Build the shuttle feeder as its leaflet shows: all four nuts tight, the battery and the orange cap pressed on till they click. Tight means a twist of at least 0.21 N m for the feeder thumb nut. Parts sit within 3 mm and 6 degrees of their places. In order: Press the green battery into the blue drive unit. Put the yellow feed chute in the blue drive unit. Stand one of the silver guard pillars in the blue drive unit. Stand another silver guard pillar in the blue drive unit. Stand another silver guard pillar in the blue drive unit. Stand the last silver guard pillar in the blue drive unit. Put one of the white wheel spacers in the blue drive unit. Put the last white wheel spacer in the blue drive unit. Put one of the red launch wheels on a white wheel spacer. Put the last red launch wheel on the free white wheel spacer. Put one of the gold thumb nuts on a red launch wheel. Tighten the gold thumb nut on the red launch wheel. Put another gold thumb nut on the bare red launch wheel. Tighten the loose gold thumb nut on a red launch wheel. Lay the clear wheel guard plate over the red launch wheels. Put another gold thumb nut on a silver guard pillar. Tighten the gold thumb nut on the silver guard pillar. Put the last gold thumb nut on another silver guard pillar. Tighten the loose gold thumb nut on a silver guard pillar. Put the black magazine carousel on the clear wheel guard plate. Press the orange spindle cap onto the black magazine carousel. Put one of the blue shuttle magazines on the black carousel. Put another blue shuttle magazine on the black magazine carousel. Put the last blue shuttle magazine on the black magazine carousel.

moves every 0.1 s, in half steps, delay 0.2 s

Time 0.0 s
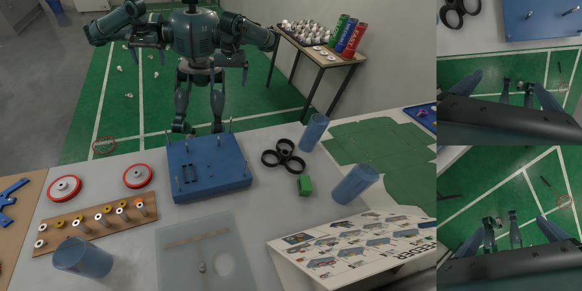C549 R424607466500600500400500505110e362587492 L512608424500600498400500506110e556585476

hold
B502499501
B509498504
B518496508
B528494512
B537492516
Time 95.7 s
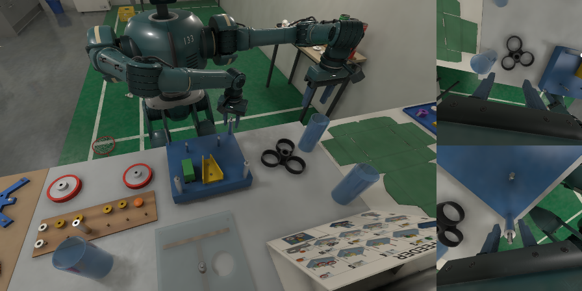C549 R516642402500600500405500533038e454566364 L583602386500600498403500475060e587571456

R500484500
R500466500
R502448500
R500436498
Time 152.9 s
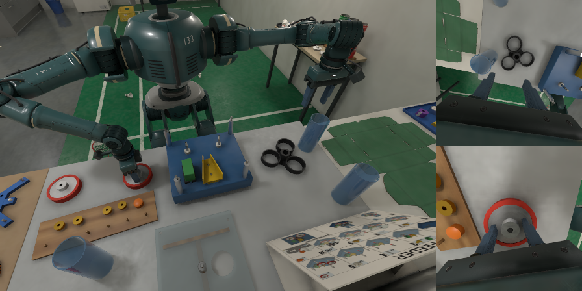C549 R421665354500600499462500593052e354578359 L583602386500600498403500475060e587571456

R500500500500500500461
hold
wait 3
R500492500
R500482500
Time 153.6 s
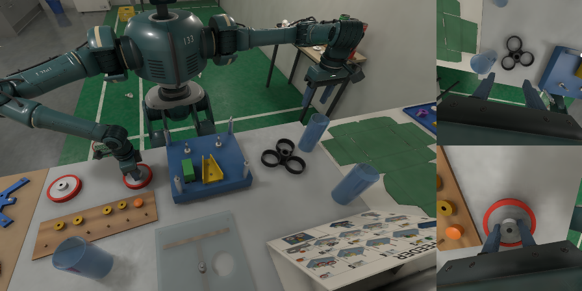C549 R421665354500600500462500593035e354578359 L583602386500600498403500475060e587571456

R500464500
R502448500
R502428498
R500414498
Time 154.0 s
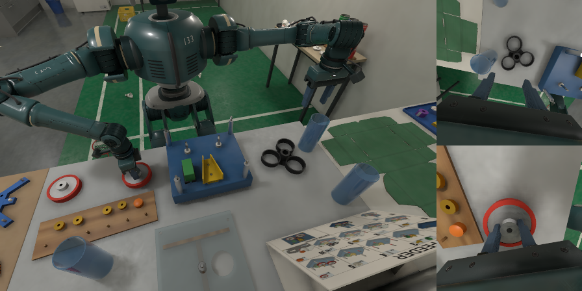C549 R421662354500600499462500593035e352577360 L583602386500600498403500475060e587571456

R500404498
R500400502e487464517
R500396504e491462516
R502398504e494464512
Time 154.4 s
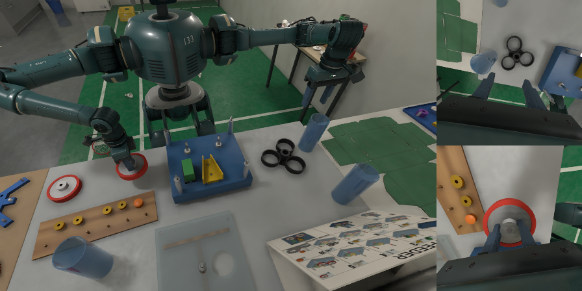C549 R421645354500600499462501593035e349572364 L583602386500600498403500475060e587571456

R512408506e504466504
R524422509
R545450518
R565472526
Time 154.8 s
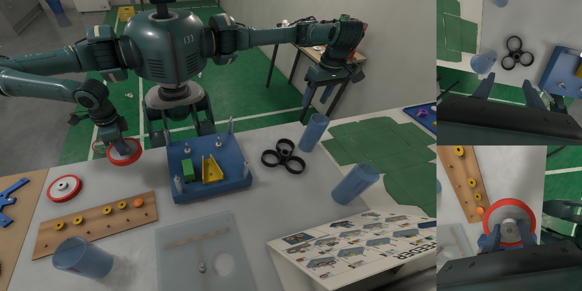C549 R422624355500600499462501593035e348564366 L583601386501600498403500475060e587571456

R581488531
R591494532e596460450
R597500532500500500500e606464454
R595504532e609472462
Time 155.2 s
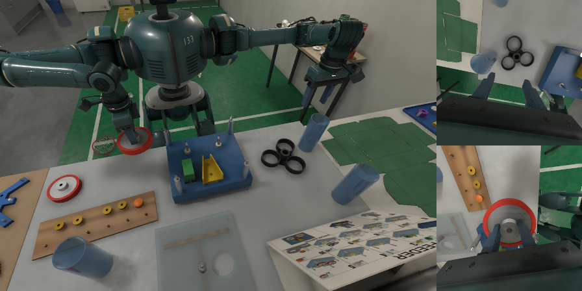C549 R434617360499600499462500593035e359557359 L583601386501600498403500475060e587571456

R593504532e607480470
R591500532e605482478
R591500532e606486486
R593502532e608490494
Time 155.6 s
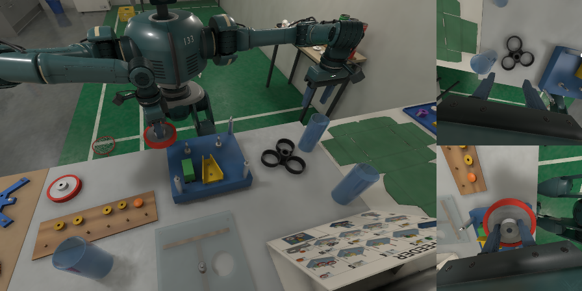C549 R454617367499600499462500593035e382551350 L583602386501600498403500475060e587571456

R597502532e608494502
R599500530e606496508
R597498530500500500500e603500514
R593498530e597502520
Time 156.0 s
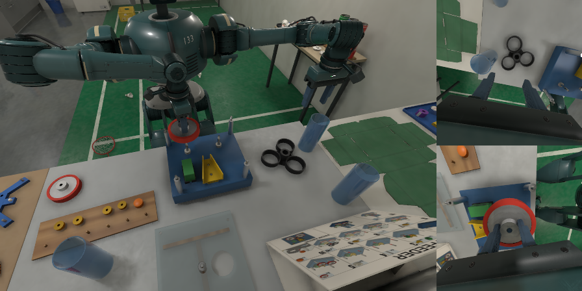C549 R474618374499600499462500593035e405548349 L583602386501600499403500475060e587571456

R581500529
R569502523
R553510516
R536518509
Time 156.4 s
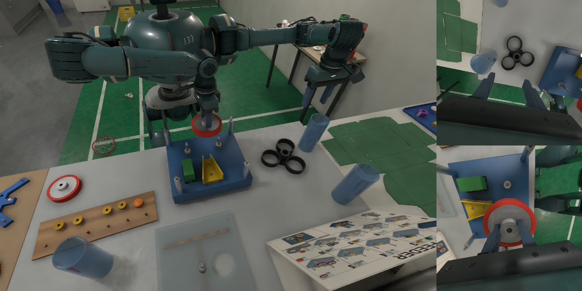C549 R493618380498600500462500593035e426549353 L583602386501600498403500475060e587571456

R520524503
R508526502
R502524502
R502522502
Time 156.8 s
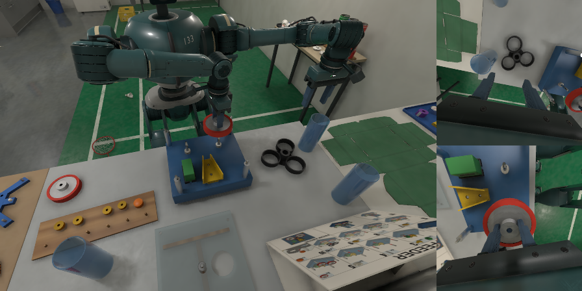C549 R501621383498600499462500593035e434551355 L583602386500600498403500475060e587571456

R502520500
R502516500
R500514500
R500514500
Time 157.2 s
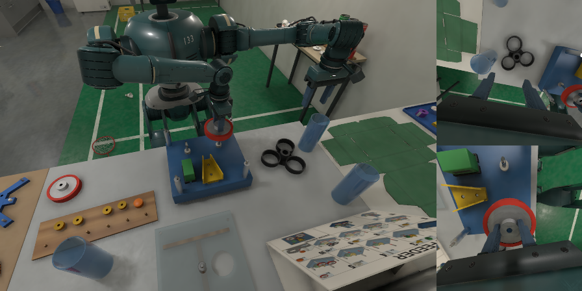C549 R502627383499600499462500593035e436554355 L583602386500600498403500475060e587571456

R500510500
R500506500
hold
hold
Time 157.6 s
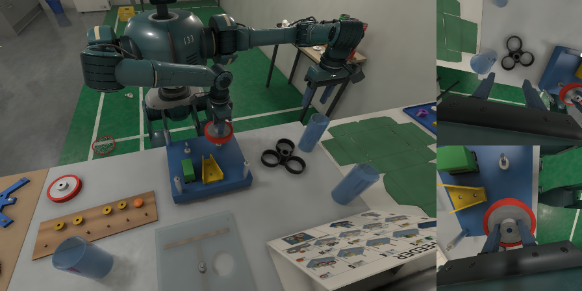C549 R502630383499600499462500593035e436556355 L583602386500600498403500475060e587571456

hold
R500500502
R500502500
R500504500
R500506500500500498500
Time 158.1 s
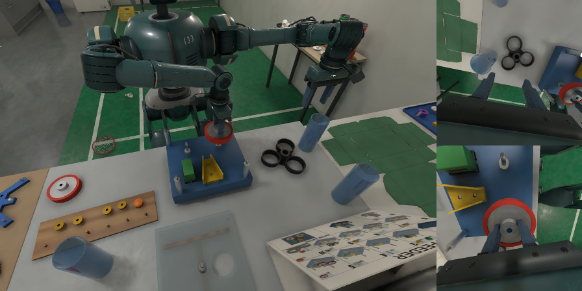C549 R502631383499600499462500593035e436556355 L583602386500600498403500475060e587571456

R502506502
R502506502
R502504500
R500504500
